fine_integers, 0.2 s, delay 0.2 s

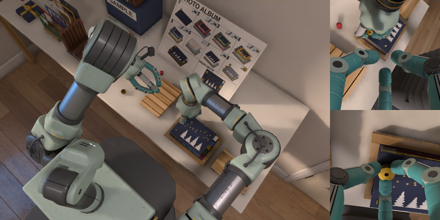R 468 24 859, 0 0 -100, -31 -95 0, 16, tips 0 -15 146, 15 8 146, -13 8 146. L 408 140 1035, 17 -73 -67, -38 -67 63, 19, tips 0 18 147, 15 -9 147, -15 -9 147. Base. Camera 84 -161 1802, 33 26 -91, 65 -76 2
46796,2377,85913,-31019,4968,-40,1552,0,-1451,14615,1514,843,14586,-1302,831,14603,40841,13985,103496,23038,-3775,4005,1934,0,1768,14685,1535,-877,14663,-1534,-871,14667,0,0,0

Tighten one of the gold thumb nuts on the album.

46802,2376,85890,-26443,16988,-23,52,0,-394,14130,136,304,13900,-22,60,13903,40842,13994,103499,23048,-3778,4003,1975,0,1781,14687,1561,-902,14677,-1558,-897,14679,-4,-6,3
